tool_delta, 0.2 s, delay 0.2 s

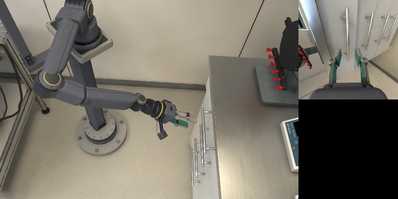R 169 881 487, 85 52 -4, -52 85 1, 40. Camera 1725, 2 83 55, 100 -2 0

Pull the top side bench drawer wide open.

R499501522503501502500
